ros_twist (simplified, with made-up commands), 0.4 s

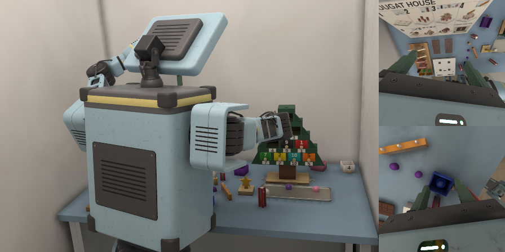R 268 -1 68, 13 -11 -99, -65 -76 0, 58. L 480 296 415, 0 0 -100, 0 -100 0, 110. Base. Camera -937 -794 765, 78 55 -28, 55 -83 -8

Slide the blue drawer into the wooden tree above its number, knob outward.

right_twist: {linear: {x: -0.015, y: 0.000, z: -0.001}, angular: {x: -0.08, y: -0.13, z: 0.65}}
right_gripper: {position: 0.058}
left_twist: {linear: {x: 0.000, y: 0.000, z: 0.000}, angular: {x: 0.00, y: 0.00, z: 0.00}}
left_gripper: {position: 0.110}
cmd_vel: {linear: {x: 0.000, y: 0.000}, angular: {z: 0.000}}
